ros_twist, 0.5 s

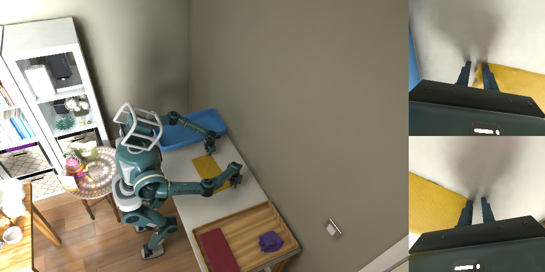R 611 -170 775, 5 -5 -100, 76 -65 7, 20. L 560 163 776, -1 7 -100, 7 -99 -7, 27. Base. Camera -37 -1085 2451, 27 62 -73, 93 -36 4

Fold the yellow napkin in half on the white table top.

right_twist: {linear: {x: 0.000, y: 0.000, z: 0.018}, angular: {x: 0.00, y: 0.00, z: 0.00}}
right_gripper: {position: 0.020}
left_twist: {linear: {x: 0.000, y: -0.001, z: 0.018}, angular: {x: 0.00, y: 0.00, z: 0.00}}
left_gripper: {position: 0.024}
cmd_vel: {linear: {x: 0.000, y: 0.000}, angular: {z: 0.000}}
